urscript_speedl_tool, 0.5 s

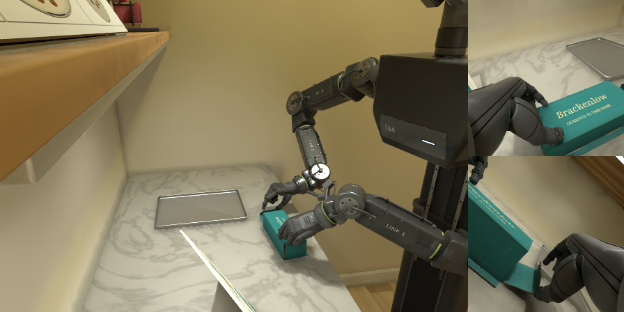R 108 554 910, -56 81 -15, -77 -58 -25, 22, tips 5 15 104, 12 62 105, 5 37 62, -8 34 55, -17 33 50. L 147 525 730, -13 86 49, 97 0 25, 26, tips 15 -14 105, 12 -69 106, 5 -37 62, -8 -33 56, -18 -33 50. Base. Camera 1408, -1 37 93, 100 2 0

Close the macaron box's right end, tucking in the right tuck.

speedl(in_tool([0.023, 0.015, -0.013, -0.26, 0.19, -0.54]), a=5) # right
rq_move(190) # right
set_thumb([0.013, 0.002, -0.002]) # right
set_index([0.000, 0.000, 0.000]) # right
set_middle([0.000, 0.000, 0.000]) # right
set_ring([0.000, 0.000, 0.000]) # right
set_little([0.000, 0.000, 0.000]) # right
speedl(in_tool([0.000, -0.001, 0.001, 0.00, 0.00, 0.00]), a=5) # left
rq_move(174) # left
set_thumb([-0.006, 0.001, -0.002]) # left
set_index([0.000, 0.007, -0.002]) # left
set_middle([0.000, 0.000, 0.000]) # left
set_ring([0.000, 0.000, 0.000]) # left
set_little([0.000, 0.000, 0.000]) # left
set_base([0.000, 0.000, 0.000])
